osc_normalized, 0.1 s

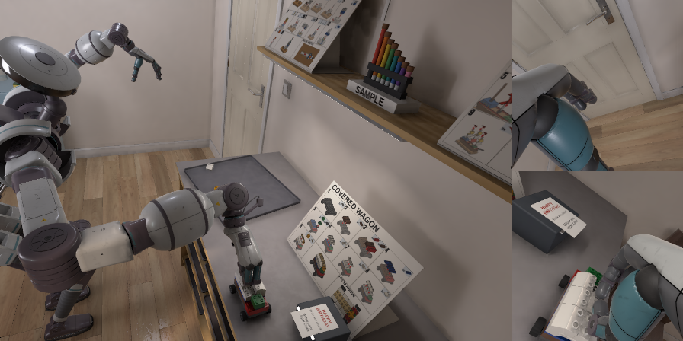R 609 -774 102, 0 -5 -100, -9 -99 5, 0, tips 24 47 133, 27 70 135, 9 55 93. L 599 481 329, 0 0 -100, -98 -18 0, 119, tips 21 14 152, 30 -130 154, 6 -130 154. Camera 269 -1279 866, 46 71 -53, 87 -47 11

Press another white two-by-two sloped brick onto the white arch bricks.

[-0.002, 0.002, -0.015, 0.000, 0.000, 0.000, 1.00, 0.000, 0.000, 0.000, 0.000, 0.000, 0.000, 0.000, 0.000, 0.000, 0.000, 0.000, 0.000, 0.000, 0.000, 0.000, -1.00, 0.000, 0.000, 0.000, 0.000, 0.000, 0.000, 0.000, 0.000, 0.000]
